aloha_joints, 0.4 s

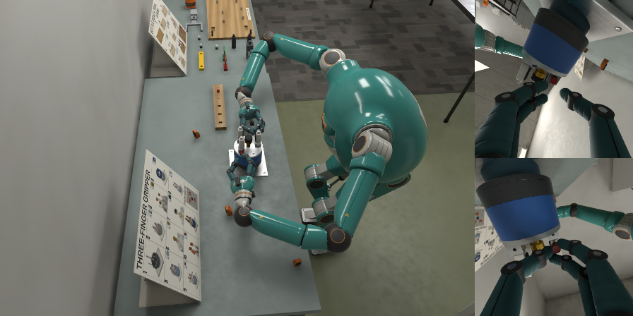R joints 98 71 -83 111 21 37 -25, 454 13 133, -10 99 3, -98 -10 17, 0, tips 0 -9 145, 12 13 147, -12 -1 143. L joints 60 68 -29 89 -17 66 26, 523 150 126, -4 -100 5, 88 -6 -46, 17, tips 0 18 145, 12 -17 147, -12 -17 146. Torso joints 333. Base. Camera 613 998 1153, -6 -64 -77, -100 9 0
[1.052, 1.182, -0.511, 1.557, -0.299, 1.144, 0.456, 0.14, 0.000, 0.018, 0.145, 0.012, -0.017, 0.147, -0.012, -0.017, 0.146, 1.704, 1.244, -1.445, 1.940, 0.361, 0.646, -0.436, 0.00, 0.000, -0.009, 0.145, 0.012, 0.013, 0.147, -0.012, -0.001, 0.143, 0.333, 0.000, 0.000, 0.000]

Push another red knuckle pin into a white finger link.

[1.052, 1.182, -0.510, 1.557, -0.299, 1.144, 0.456, 0.14, 0.000, 0.018, 0.146, 0.012, -0.017, 0.147, -0.012, -0.017, 0.147, 1.727, 1.240, -1.471, 1.946, 0.336, 0.612, -0.407, 0.00, 0.000, 0.005, 0.139, 0.012, -0.009, 0.137, -0.012, -0.006, 0.140, 0.333, 0.000, 0.000, 0.000]
